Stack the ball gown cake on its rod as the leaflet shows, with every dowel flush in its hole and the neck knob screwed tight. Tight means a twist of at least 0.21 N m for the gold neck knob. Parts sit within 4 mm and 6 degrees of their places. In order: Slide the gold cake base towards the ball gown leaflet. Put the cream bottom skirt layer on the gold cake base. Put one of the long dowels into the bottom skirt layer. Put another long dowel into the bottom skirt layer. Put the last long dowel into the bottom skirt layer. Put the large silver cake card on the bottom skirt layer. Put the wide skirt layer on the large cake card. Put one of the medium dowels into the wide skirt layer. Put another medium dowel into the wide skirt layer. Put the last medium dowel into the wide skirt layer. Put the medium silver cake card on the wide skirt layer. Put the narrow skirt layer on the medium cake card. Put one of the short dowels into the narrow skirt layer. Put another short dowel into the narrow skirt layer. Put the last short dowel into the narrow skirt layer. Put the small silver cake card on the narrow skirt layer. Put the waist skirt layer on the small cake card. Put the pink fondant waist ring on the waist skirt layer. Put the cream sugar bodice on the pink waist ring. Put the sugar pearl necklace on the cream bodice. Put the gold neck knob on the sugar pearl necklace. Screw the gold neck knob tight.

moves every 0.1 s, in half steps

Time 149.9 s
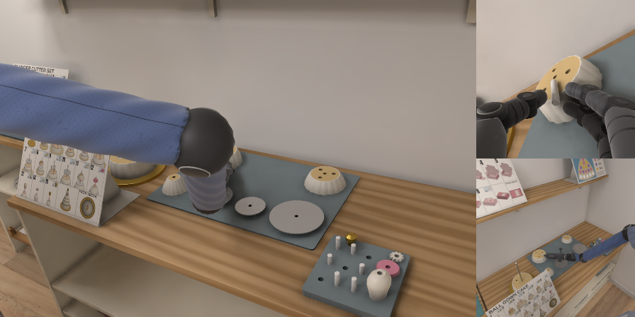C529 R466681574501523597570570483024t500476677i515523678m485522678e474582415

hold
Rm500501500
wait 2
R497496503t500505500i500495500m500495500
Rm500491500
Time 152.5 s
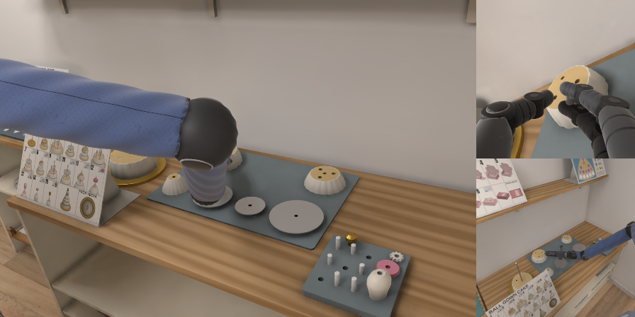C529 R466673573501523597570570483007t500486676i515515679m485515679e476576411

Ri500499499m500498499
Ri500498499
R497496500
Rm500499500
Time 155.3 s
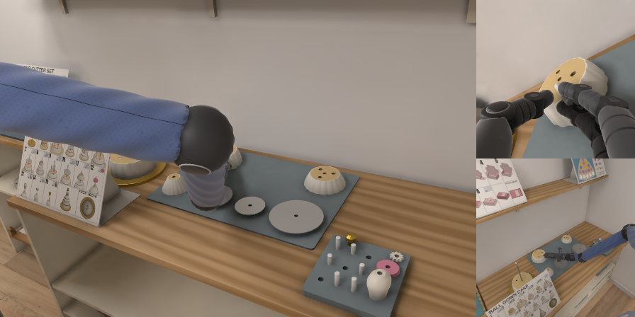C529 R465680576501523597570569483004t500486676i515512678m485512678e474581417

Ri500502501
hold
Rt500492500i500511501m500511500
Rt500483500i500522500m500522500
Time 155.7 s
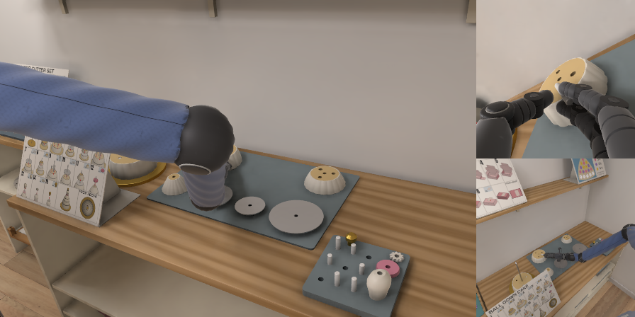C529 R465680576501523597570569483008t500484677i515515678m485513678e474581417

Rt500484500i500524499m500525499
Ri500515499m500522500
Ri500508499m500515500
Ri500502500
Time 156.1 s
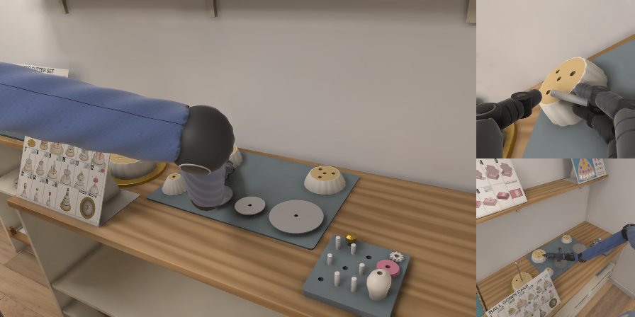C529 R465680576501523597570570483047t500468677i515537678m485538677e474581417

Ri500499500m500504501
Ri500497500m500500501
Ri500496500m500498501
Ri500495500m500496501
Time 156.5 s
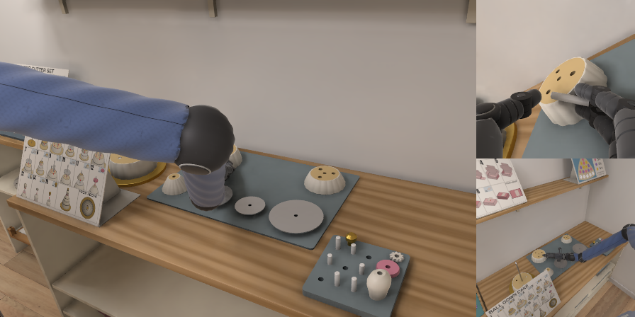C529 R465680576501523597570569483047t500468677i515536678m485540678e474581417

Ri500495501m500494501
Ri500496501m500493501
Ri500496500m500493500
Ri500497500m500494500
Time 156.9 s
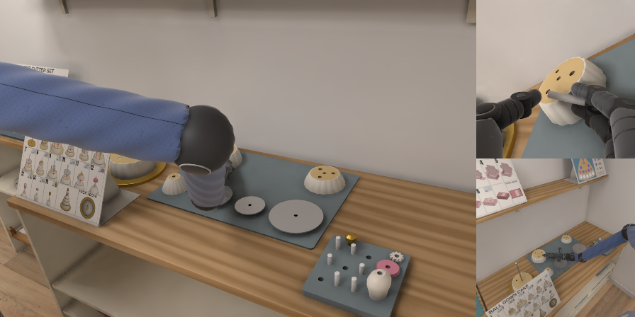C529 R465680576501523597570569483042t500468677i515531678m485534679e474581417

Rm500495500
hold
Ri500501500m500497499
hold
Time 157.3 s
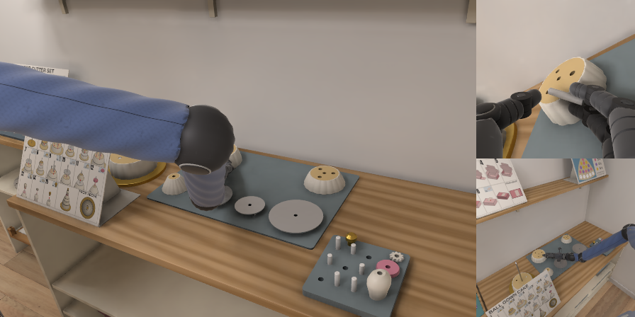C529 R465680576501523597570569483039t500468677i515529678m485530679e474581417

hold
R497496500
Ri500502500m500500501
Rm500501500
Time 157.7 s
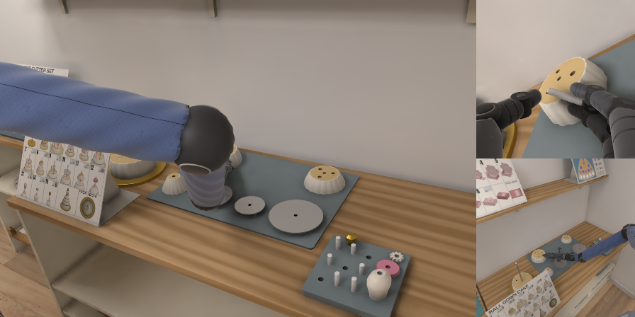C529 R465680576501523597570569483039t500468677i515530678m485529678e474581417

hold
Ri500502500
hold
hold
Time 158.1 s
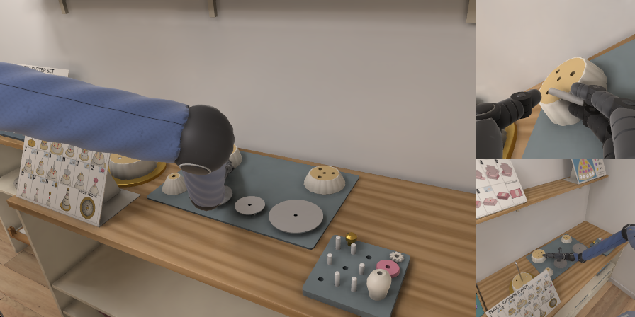C529 R465680576501523597570570483040t500468677i515531678m485530678e474581417

R497480497497500500500
R497466494496502501500
R497460494490506504500
R496462496482510507500
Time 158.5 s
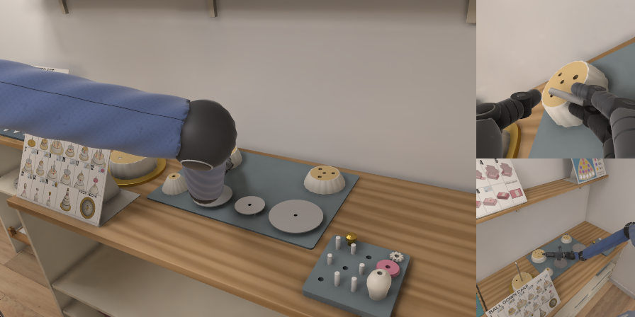C529 R465675575503526596568570479040t500468677i515531678m485531678e476577414

R496462499476514510500e516444490
R496464501472516511500
R496464501470516512500
R496464501470514512500
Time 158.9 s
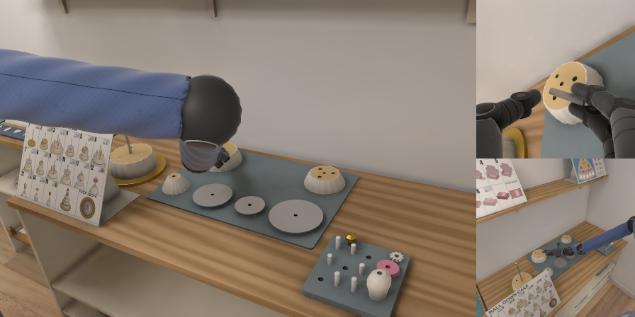C529 R465668575510545589559569459041t500468677i515531678m485531678e479565412

R496464501472514511500
R497468500474512508500
R497476500480510505500i500499500
R497482500486506505500i500499500m500500501
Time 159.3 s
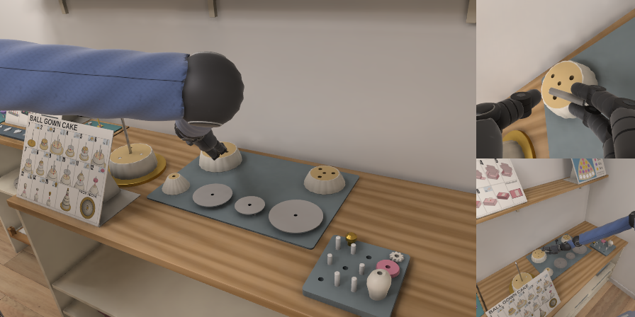C529 R465663575515560579551564442040t500468677i515531678m485531678e480557414

hold
hold
Ri500501500
R497496500
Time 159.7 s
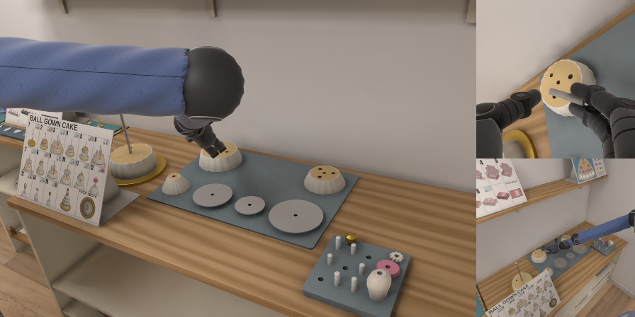C529 R465662575515562577549563440040t500468677i515530678m485531679e480556415

R497494500t500496500i500505500m500504499
R496486501t500488500i500514500m500514499
R494478503500502500500t500480500i500525499m500524498
R489468508497502500500t500476500i500534498m500533498
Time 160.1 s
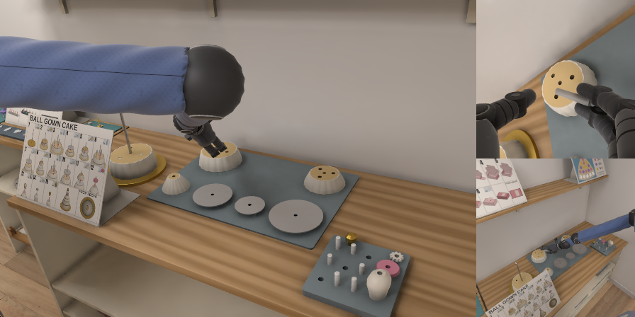C529 R465660575515562577549563439065t500456677i515544678m485544678e480555415

R479464515493504501500t500474500i500539496m500538496
R466466528486508503500t500474500i500538494m500540494
R454474539479512504500t500480500i500533493m500532494e500474583
R441480551474514505500t500488500i500522495m500521495e492470619
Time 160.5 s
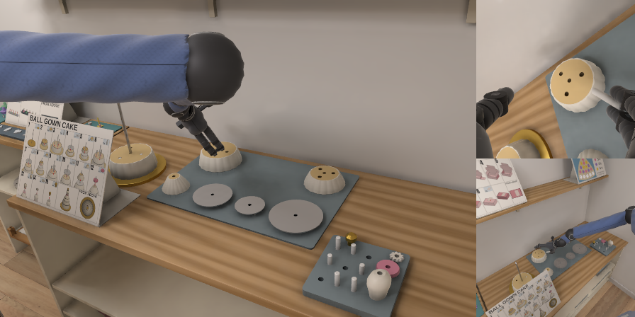C529 R459654580517569570544558431145t500424677i515591673m485592673e481551425

R431484561470516507500i500510498m500508498e482474645
R425488567469518508500i500499501m500498501e472490655
R421492568469518508500i500492504m500492504
R420496567470518507500i500489505m500489505
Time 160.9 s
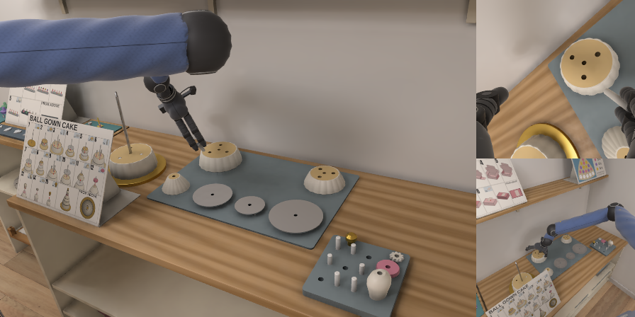C529 R444653593520583552532545416152t500419677i515598672m485597672e475548455

R421494571470516507500i500488505m500487505
R421498571472516508500i500488504m500488504
R420498572470518509500i500489502m500489503
R418502571470518509500t500500499i500491501m500492502e406492650
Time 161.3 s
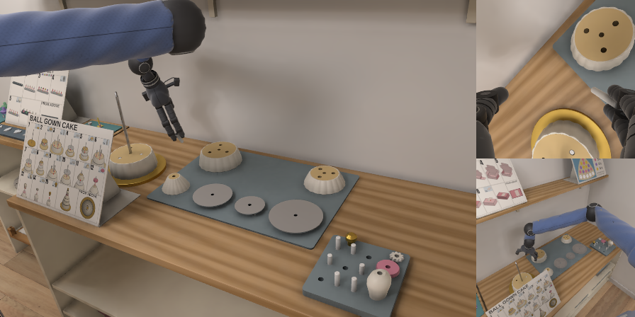C529 R428653608519593532518528406141t500419677i515583678m485583678e460546488

R417506569472516511500i500494501m500494501
R414512564472516511500m500496501
R411522555472518511500
R412528547474518511500
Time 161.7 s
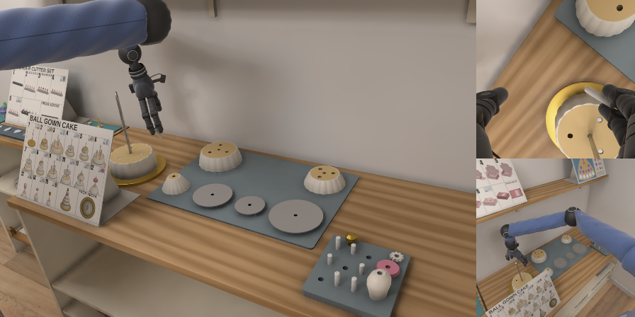C529 R413656620514598512506511401135t500419676i515577678m485577679e437547516

R415532538474516511500i500501500m500501500e375516598
R422530531474516511500e367516595
R433520529476514512500i500502500e367510581
R446512522479514512500m500501500e369496574
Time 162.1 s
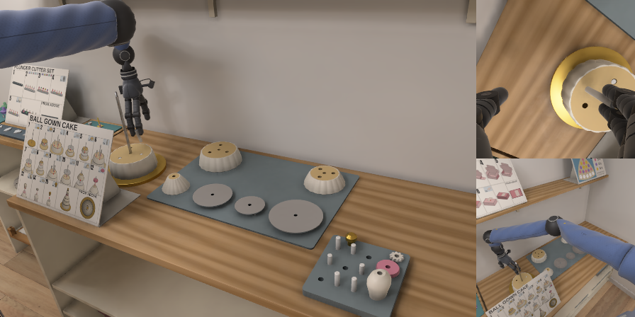C529 R394663628503599489492489401136t500419676i515578679m485577679e411550535

R460498516484510510500m500501499e386484560
R470490509490506504500m500501499e412488541
R483494500496504501500i500501499m500501499e450496523
R493506490e481502510
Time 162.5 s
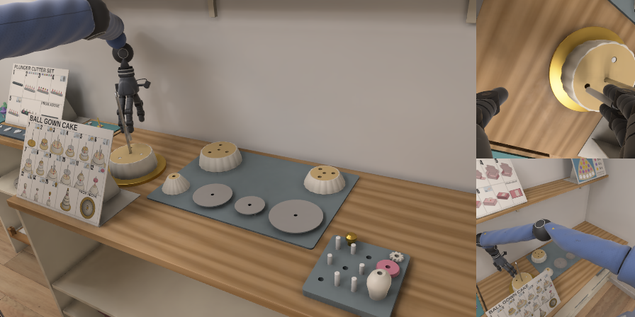C529 R387663630497598481487480403137t500419676i515579678m485578678e396546543

R499512487m500501500e494506503
Ri500501500m500501500
R499498496500500500500m500501500
hold
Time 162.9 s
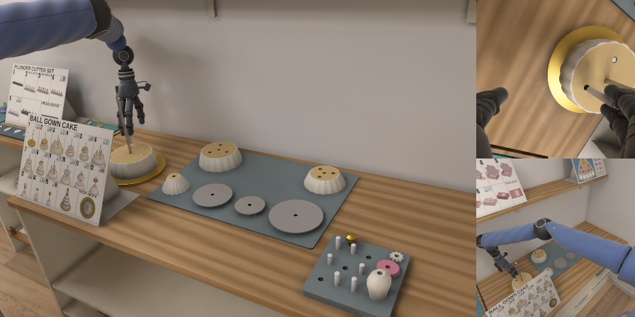C529 R387665629497598481487480403138t500419676i515580678m485580678e397545542

hold
hold
R497498497
R497500494
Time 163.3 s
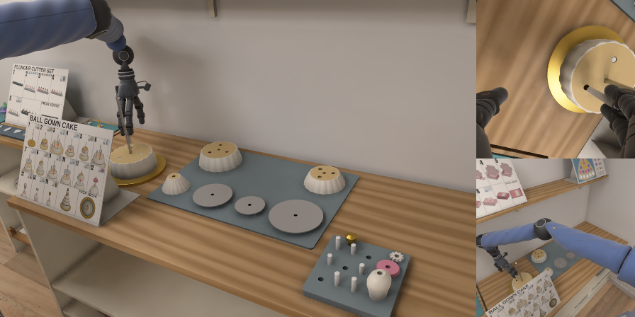C529 R387665629497598481487480403138t500419676i515580678m485580678e397545542

hold
R499498496i500499500
hold
Rm500500501
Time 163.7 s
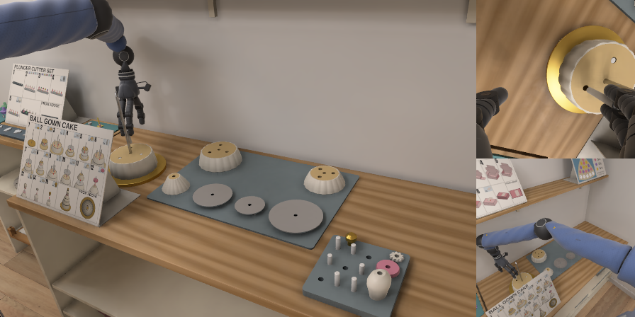C529 R387665629497598481487480403138t500419676i515579678m485580678e398545542

hold
Ri500500501m500499501
Rm500499500
hold
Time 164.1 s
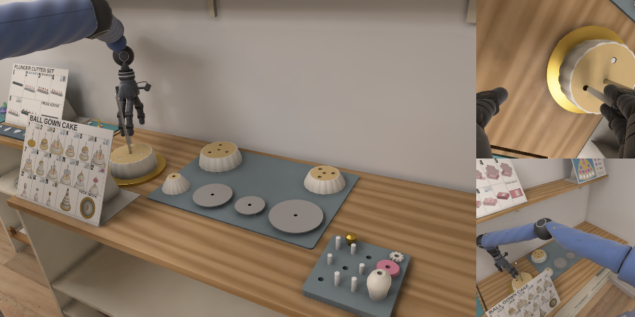C529 R387665629497598481487480403138t500419676i515579679m485579679e398545542

hold
hold
R494502503t500498501i500502500m500502500
R493506507t500494500i500507499m500507499e462510515
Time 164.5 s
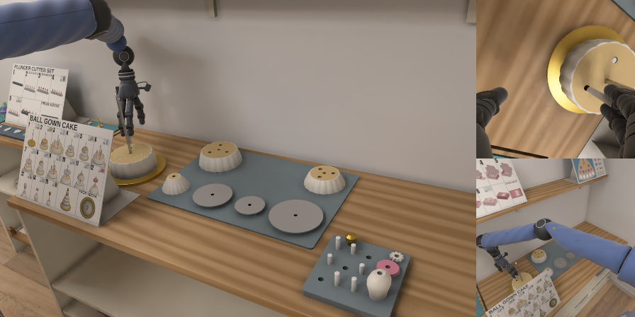C529 R387666629497598481487480403141t500418677i515581679m485581678e397546542

R490508510t500495500i500507499m500507499e456508515
R490504510i500506499m500506499e457510516
Re470512512
R496498499m500502500
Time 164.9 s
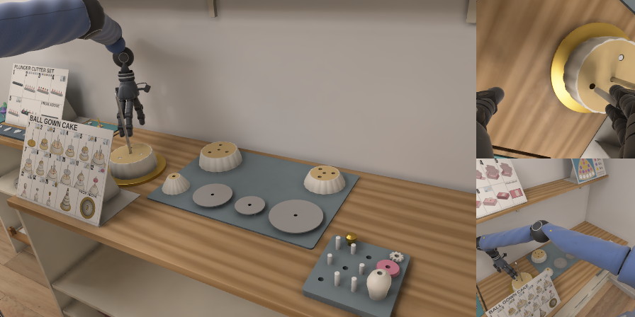C529 R386667631497598480487480403152t500413676i515588678m485588677e392546544

hold
Ri500499500m500499500
hold
Rm500498500
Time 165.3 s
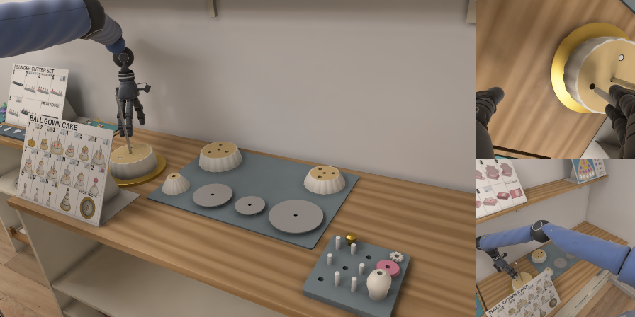C529 R386667631497598481487480403151t500413676i515587678m485587678e392546544

Ri500499500
hold
Rm500499500
Rm500499501
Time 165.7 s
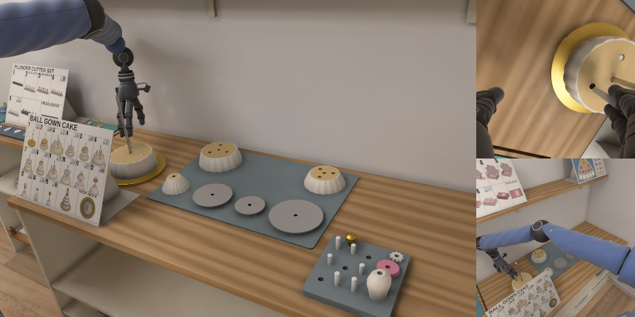C529 R386667631497598481487480403150t500413676i515586678m485586678e392546544

R497500494
R497506491
R497512491i500499500e484508507
R497512494e479504510
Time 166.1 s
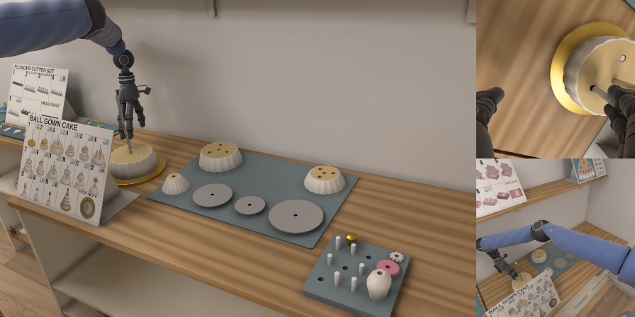C529 R386669630497598480487480403149t500414676i515585678m485585679e393546544

R496506496e482506507
R497502497
hold
Ri500500501
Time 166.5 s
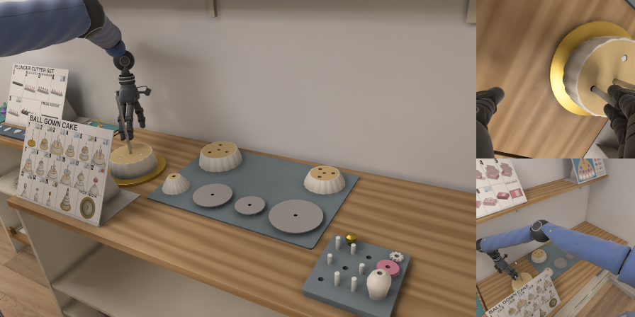C529 R386670630497598480487480403149t500414676i515585678m485585679e392545544

hold
hold
R496502499m500500499
R496504499
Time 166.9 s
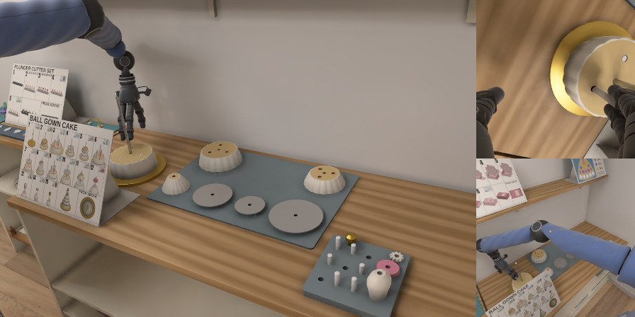C529 R386670630497598480487480403149t500414676i515586679m485585678e392545544

R497506497
R497506497
R497508497i500500499
R497506497
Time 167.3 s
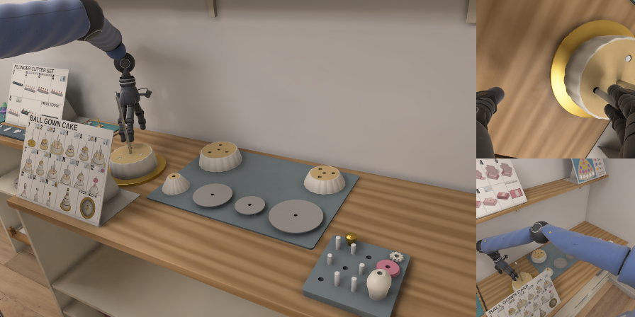C529 R386672630497598480487480403150t500414676i515585678m485586677e391547545

hold
Rm500499501
Ri500499500
Rm500498501
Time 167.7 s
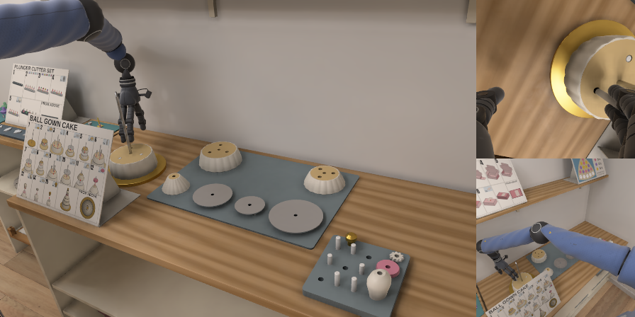C529 R386672630497598480487480403150t500414676i515585678m485586678e391547545

Ri500499501m500498501
R497496497m500498501
R499494499
R499496501m500498501
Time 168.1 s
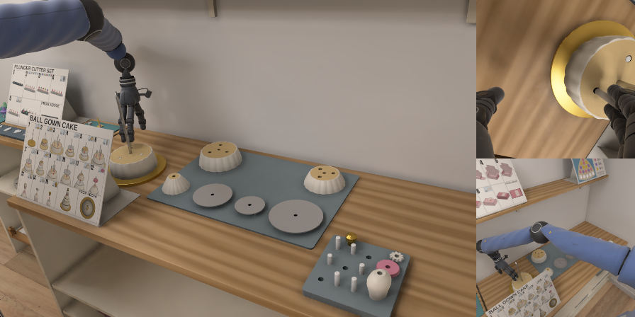C529 R386672631497598480487480403149t500414676i515585678m485585678e391547545

R499496501
hold
hold
R499498496i500501499
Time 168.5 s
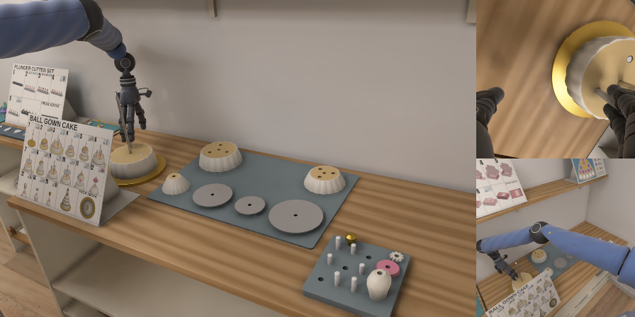C529 R386672631497598481487480403148t500414676i515584679m485584679e391547545

hold
hold
Ri500502500
Rm500500499
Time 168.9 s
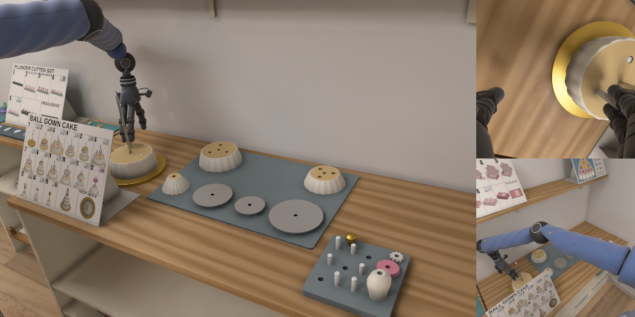C529 R387672631497598481487480403149t500414676i515585678m485584679e391547545

R497502497i500501500
R499504496
R496504496m500501500
R497502497
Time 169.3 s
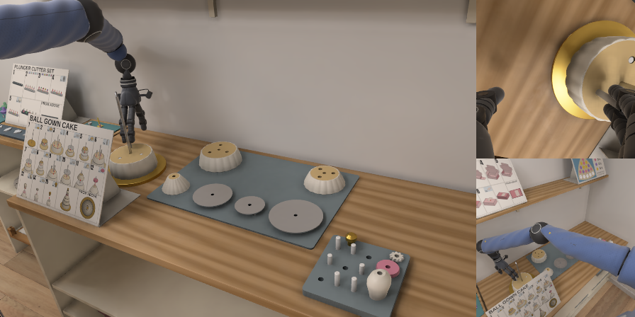C529 R386673631497598481487480403149t500414676i515586678m485585678e391548545

R497504497m500501500
Ri500499500
R496500496
hold
